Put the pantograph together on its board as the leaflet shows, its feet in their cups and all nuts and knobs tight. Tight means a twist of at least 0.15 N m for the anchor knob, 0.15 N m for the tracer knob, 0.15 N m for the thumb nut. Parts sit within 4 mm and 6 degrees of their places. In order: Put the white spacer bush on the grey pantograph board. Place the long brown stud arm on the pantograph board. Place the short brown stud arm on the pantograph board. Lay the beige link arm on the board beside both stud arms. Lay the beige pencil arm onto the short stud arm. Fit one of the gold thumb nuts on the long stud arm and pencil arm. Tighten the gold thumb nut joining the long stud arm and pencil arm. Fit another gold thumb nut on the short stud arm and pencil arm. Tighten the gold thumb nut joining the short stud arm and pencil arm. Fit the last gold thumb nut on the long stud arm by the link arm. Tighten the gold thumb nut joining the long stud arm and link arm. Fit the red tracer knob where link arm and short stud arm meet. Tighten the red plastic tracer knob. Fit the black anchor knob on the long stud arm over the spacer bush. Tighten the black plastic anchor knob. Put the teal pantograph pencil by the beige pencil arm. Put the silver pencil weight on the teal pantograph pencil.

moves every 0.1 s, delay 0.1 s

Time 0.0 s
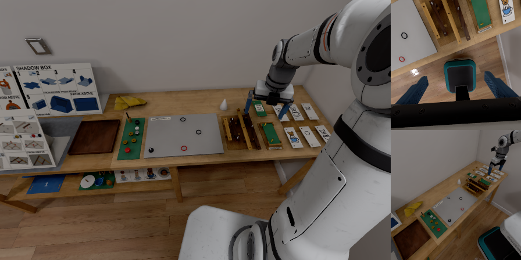C551 R561616364500600499597500477110e548515283 E513552

hold
E510498
E535492
E567485
E591479
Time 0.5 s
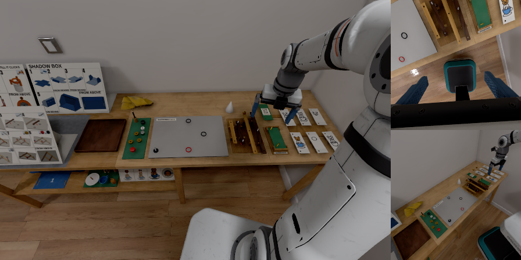C550 R571616359500600499595500470110e552515279 E517551

E597478
E581482
hold
hold
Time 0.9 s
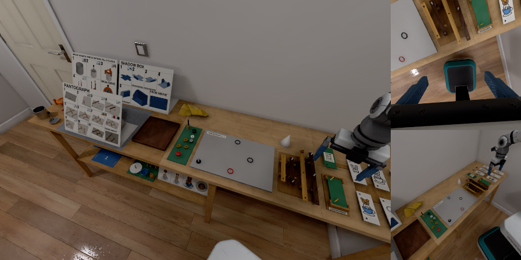C545 R612618322500600499577500437110e565517255 E539546

hold
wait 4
B500500501
B500500505
B500500512
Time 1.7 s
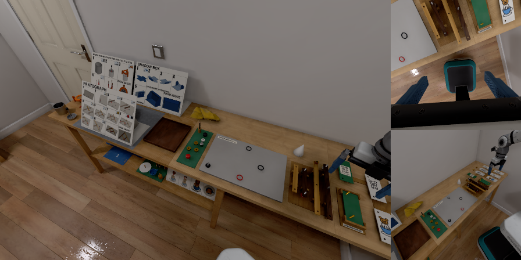C544 R617618317500600499574500433110e567517252 E542545

B500500522
R499500500 B500500532
B500501542
B500501551
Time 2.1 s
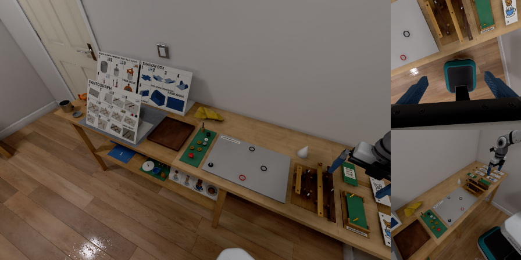C544 R617618317500600499574500433110e567517252 E542545

B501501561
R499500501 B501502570
B500502578
B501503586
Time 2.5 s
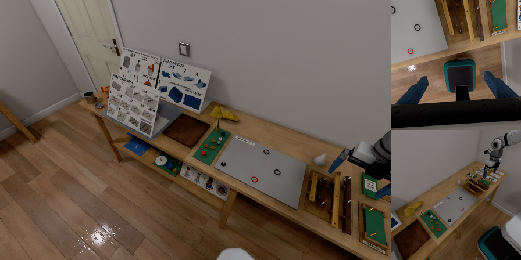C544 R616618317500600499574500433110e566517252 E542545

B501504592
B501504600
R499500500 B501505605
B503508607
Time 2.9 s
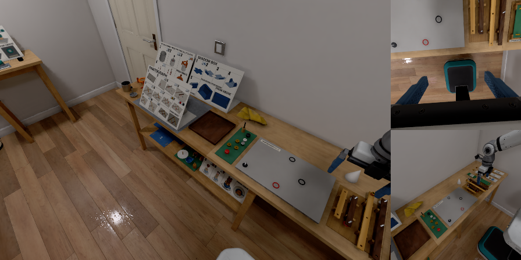C545 R616618317500600499574500433110e566517251 E542545

B503509605
B498505604
B498508608
B500514600
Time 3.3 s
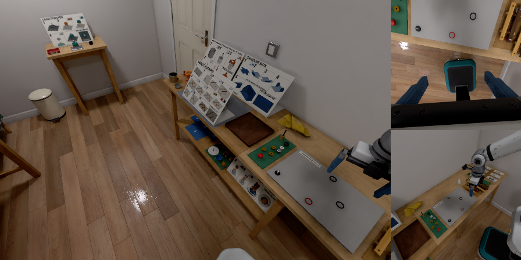C544 R616618317499600499574500433110e566517252 E542545

R499503508499499500500 B498512604
B498510611
B503516606
R500502506 B504520595
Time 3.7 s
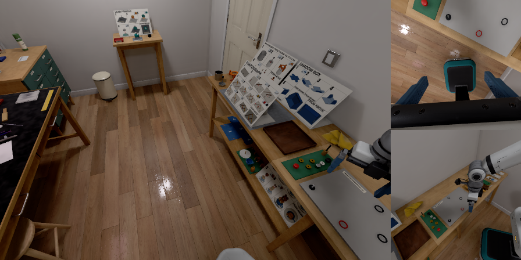C544 R616617318500600499575500434110e566517254 E542545

B502514588
B504515593
B507521578
B504517567
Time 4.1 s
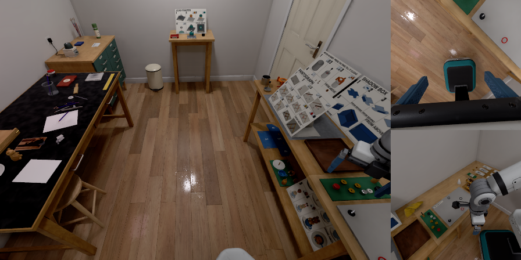C544 R616617318500600500575500433110e566518256 E542545

R502500497 B501514566
B503519560
B502521553
B500519551
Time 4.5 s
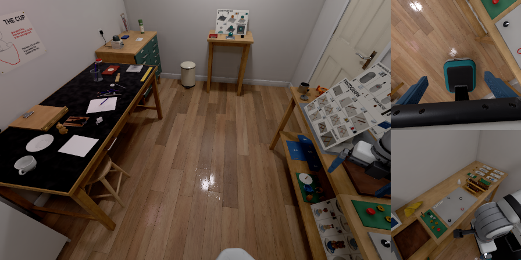C544 R616617318500600500575500433110e566517254 E542545

B500520547
R501499497 B501523535
B500523530
R500500500500501500500 B499522523
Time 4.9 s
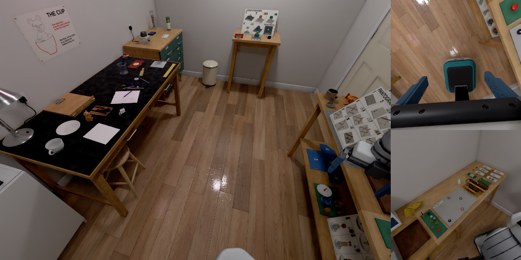C544 R616618317500600499575500434110e567517252 E542545

R501498496 B498523514
B499524507
B503524504
B511524500
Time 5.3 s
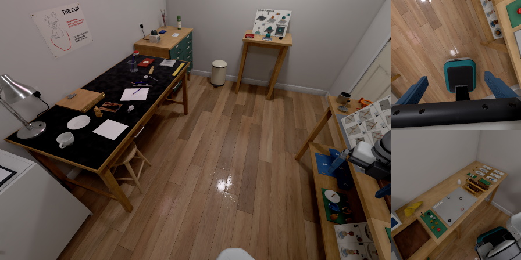C544 R617618317500600499574500433110e567517252 E542545

B520524491
B528523485
R502501501 B534522483
B538521483
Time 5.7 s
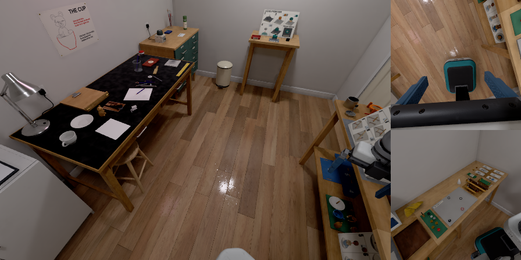C544 R617618317500600499574499433110e567517252 E542545

B542521482
R500500500 B544520482
B545519482
B544519482
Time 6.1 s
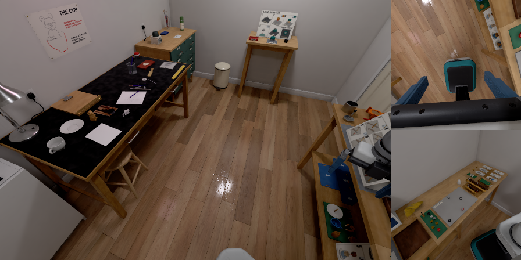C544 R617618317500600499574500433110e566517252 E542545

B541518482
B536518481
B530517481
B523517481
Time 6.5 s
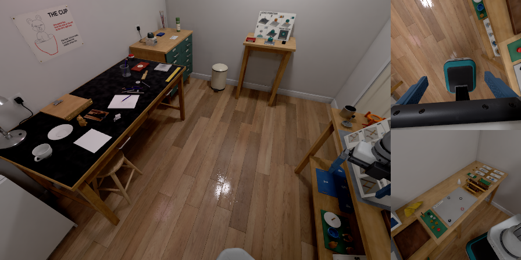C544 R616618317500600499574500433110e566517252 E542545

B515517481
B507517481
B500517477
B497517473
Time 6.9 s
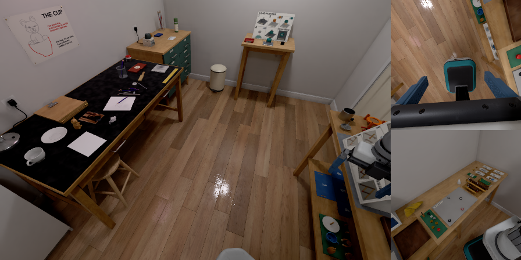C544 R616618317500600499574500433110e566517252 E542545

B497516471
B497516464
B496516454
R501500499 B496515445
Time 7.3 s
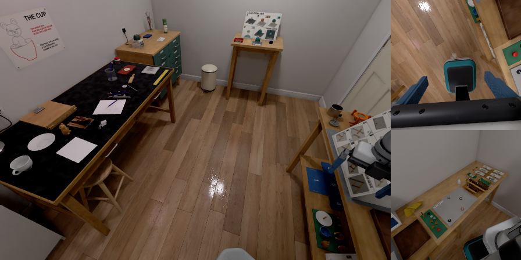C544 R617618317500600499574500433110e566517252 E542545

B496514437
B496513427
B496513418
R499499499 B497511410
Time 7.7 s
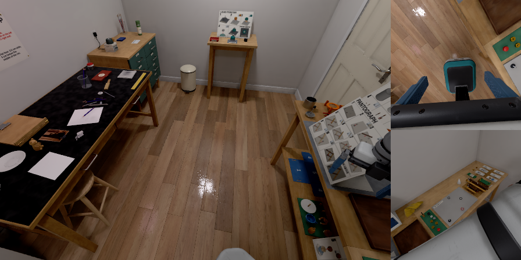C544 R617618317500600499574500433110e566517252 E542545

B497510401
B497510393
B498509390
B499506387
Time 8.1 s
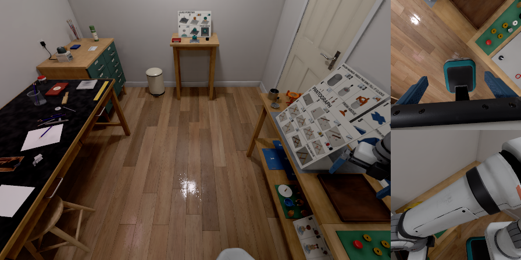C544 R617618316500600499574500433110e566517252 E542545

R503501499 B499506381
B497507379
B499503383
B503498390
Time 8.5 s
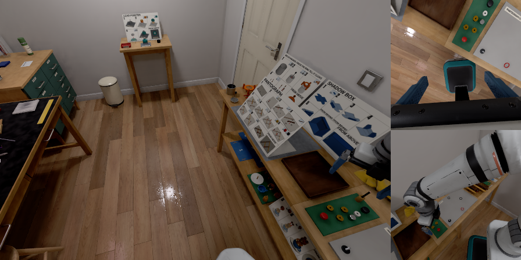C544 R617618316500600499574500433110e567517252 E542545

R507502501500501501500 B502500389
R499500501 B499502392
B501497404
B502493413
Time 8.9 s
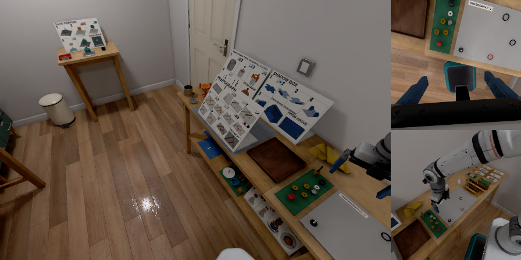C544 R617618316500600499574500432110e568517252 E542545

B500496414
B500495420
B503491435
B502491443
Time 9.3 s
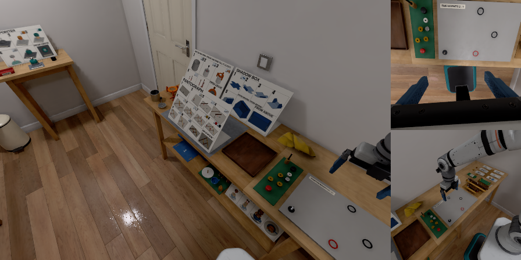C544 R618617316500600499574500432110e569517252 E542545

R501501501 B500493452
R493498501500499499500 B501491463
B500489475
B499490483
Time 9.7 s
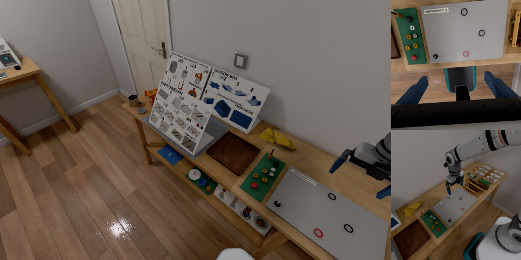C544 R617617316500600499574500433110e568517252 E542545

R497499500
R497498500
hold
hold
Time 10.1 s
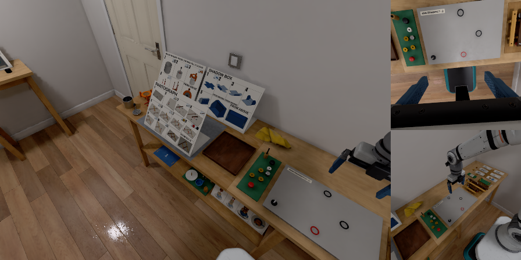C544 R617618317500600499574500433110e567517252 E542545

R498500500
hold
hold
hold
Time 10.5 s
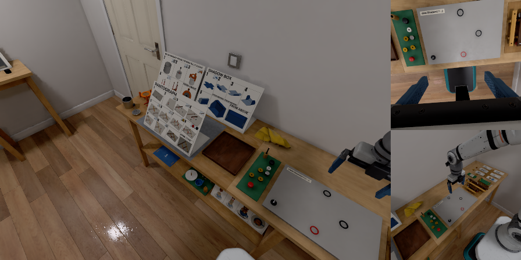C544 R617618317500600499574500433110e567517252 E542545

hold
hold
B500500500 E493500
E471504
E439508
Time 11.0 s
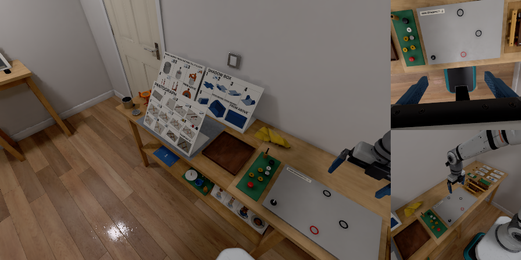C544 R616618317500600499574500433110e566517252 E542545

E404514
E377517
E363520
E364520
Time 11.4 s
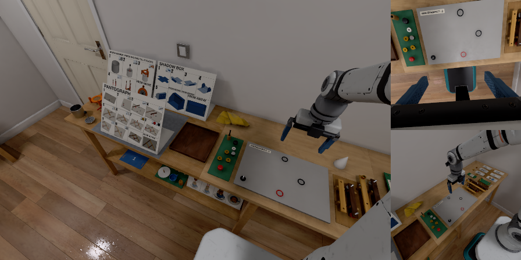C547 R581617351500600499592500462110e556516274 E522548

E379517
E407513
E443508
hold
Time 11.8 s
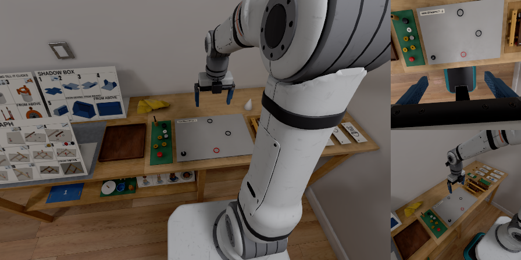C551 R509616377500600499599500514110e527515297 E492552

hold
hold
hold
hold
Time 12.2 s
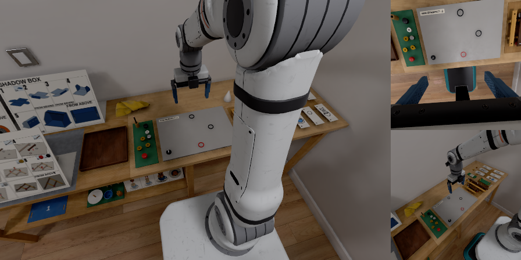C552 R495615378501600499597500524110e520515300 E486553

hold
R497502500500500500460
R494505501500500500460
R489509502500500500460
R484513503500500500460
R479518504500500500460
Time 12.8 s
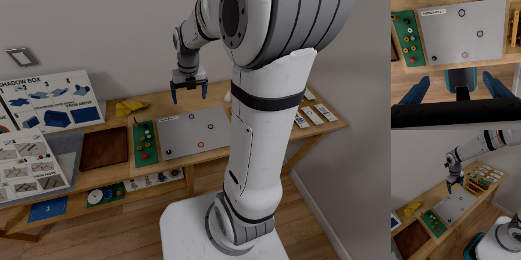C552 R492618378501600499597500524098e519515302 E486553

R474521504500499500460
R473523504500499500460
R473523504
R473522505
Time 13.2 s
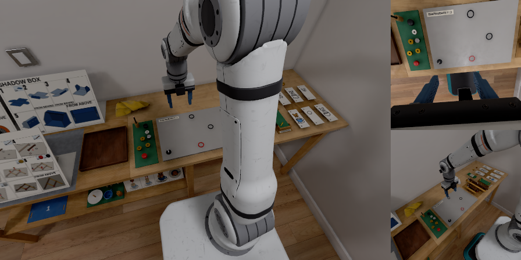C552 R482626380501600499597499524062e513518309 E486553

R473522505
R473523505
R472523505
R473522505
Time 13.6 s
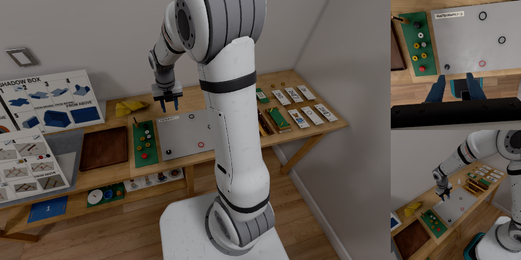C552 R470636382501600499597499524040e506523317 E486553

R474521505
R478518504
R483514503
R489509501
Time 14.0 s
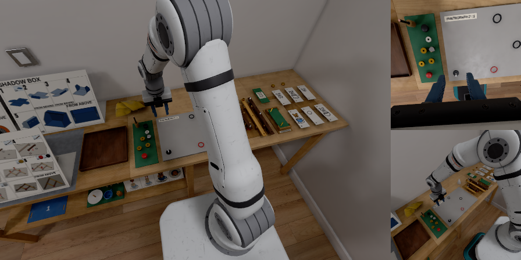C552 R459645384501600499597499524040e498529323 E486553

R493505501
hold
hold
hold
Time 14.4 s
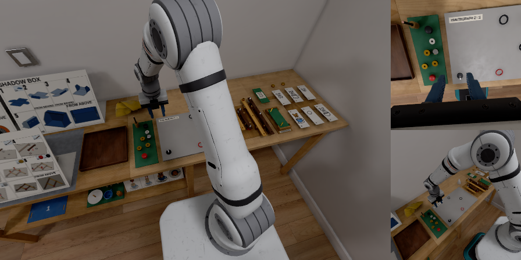C552 R456648385501600499597499524040e495531325 E486553

hold
R500500500
R499501500
R496504501
R492508503
R488514505
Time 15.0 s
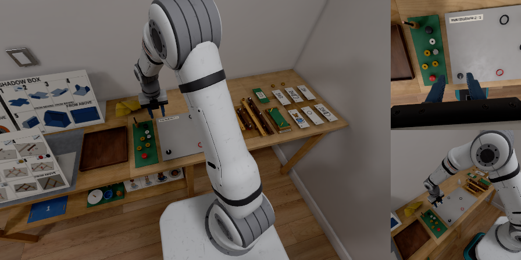C552 R455648385501600499597499524040e495531326 E486553

R484519507
R479524509
R476526510
R475527510
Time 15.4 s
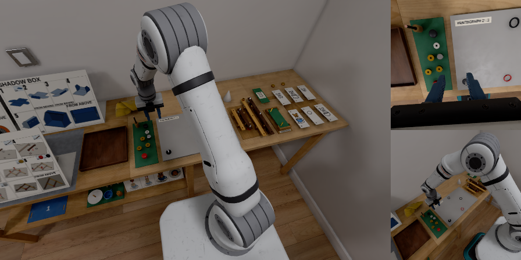C552 R448656388501600499597499524040e489538331 E486553

R476527510500499501500
R477528510
R480530510
R483531508
